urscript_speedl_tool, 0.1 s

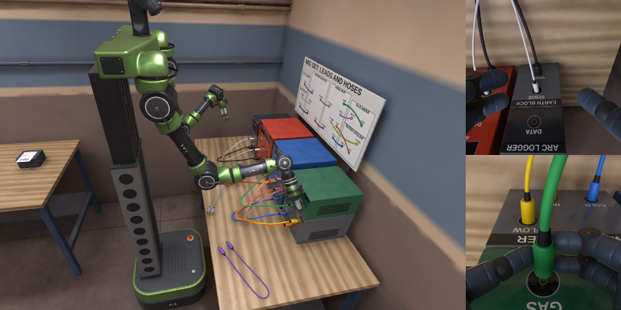R 327 850 833, 24 97 8, -31 0 95, 10, tips 0 -14 128, 12 14 130, -12 13 130. L -8 769 1608, 34 94 1, -1 0 100, 60, tips 0 39 137, 12 -38 138, -12 -38 138. Base. Camera 1061, 2 56 83, 100 -4 0

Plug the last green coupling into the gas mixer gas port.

speedl(in_tool([-0.009, -0.002, 0.006, 0.00, 0.00, 0.00]), a=5) # right
rq_move(255) # right
set_thumb([0.000, 0.000, 0.000]) # right
set_index([0.000, 0.000, 0.000]) # right
set_middle([0.000, 0.000, 0.000]) # right
speedl(in_tool([0.000, 0.000, 0.000, 0.00, 0.00, 0.00]), a=5) # left
rq_move(134) # left
set_thumb([0.000, 0.000, 0.000]) # left
set_index([0.000, 0.000, 0.000]) # left
set_middle([0.000, 0.000, 0.000]) # left
set_base([0.000, 0.000, 0.00])
